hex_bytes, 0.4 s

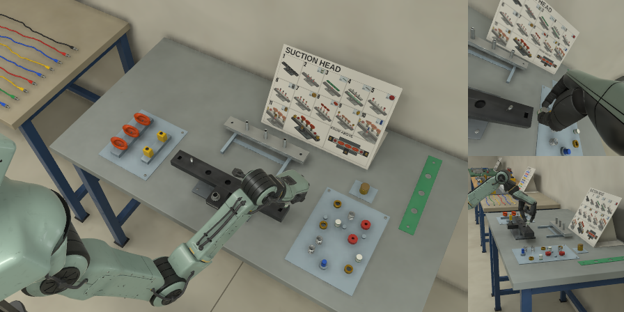R 111 1181 690, 1 100 0, 76 -1 65, 3, tips 19 41 148, 21 72 150, 8 54 76, -14 51 67. Base. Camera 1326, -3 81 59, 100 4 0

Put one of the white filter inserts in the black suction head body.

C9F6B57948067F66B2FFF800800800800800800800800800800800800800800800
